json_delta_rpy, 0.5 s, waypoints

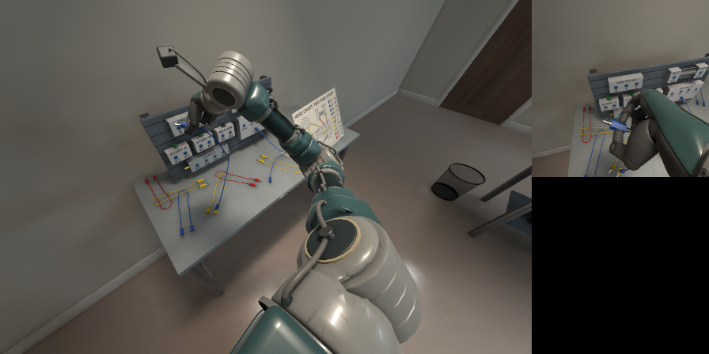R 534 -249 1177, 37 48 -80, 79 -62 -1, 3, tips 19 33 106, 19 58 107, 6 45 63, -10 43 56, -22 42 51. Base. Head -50 48. Camera 104 -65 1448, 43 -51 -74, -77 -64 0

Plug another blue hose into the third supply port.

{"arm": {"position": {"x": -15.4, "y": -81.8, "z": -106.6}, "rotation": {"roll": -3.7, "pitch": 2.8, "yaw": -16.9}, "grip": 0.00, "thumb": {"thumb_x": -0.5, "thumb_y": 4.5, "thumb_z": -2.5}, "index": {"index_x": 0.5, "index_y": -6.5, "index_z": -3.5}, "middle": {"middle_x": 0.0, "middle_y": -0.2, "middle_z": 0.1}, "ring": {"ring_x": 0.0, "ring_y": -0.3, "ring_z": 0.5}, "little": {"little_x": 0.4, "little_y": -0.2, "little_z": 0.5}}, "base": {"forward": 0.1, "left": -0.2, "turn_left": 0.0}, "head": {"pan": 0.2, "tilt": 0.0}}
